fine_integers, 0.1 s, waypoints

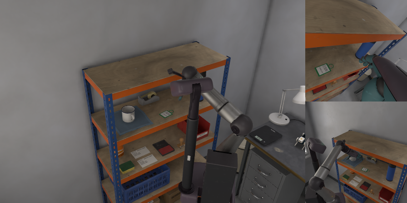R 285 244 607, 6 17 -98, 99 -10 5, 96, tips 15 -28 113, 21 119 117, 4 119 118, -13 120 114, -28 113 96. Camera -1062 102 1429, 81 19 -55, 23 -97 0
28546,24424,60660,-22493,-20529,-2547,9600,1540,-2796,11342,2103,11890,11660,385,11913,11754,-1258,11950,11365,-2774,11315,9575

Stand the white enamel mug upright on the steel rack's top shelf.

26428,27357,57939,-22473,-19400,-3958,9600,1471,-2581,11537,2109,11871,11674,379,11858,11820,-1265,11927,11384,-2860,11553,9281
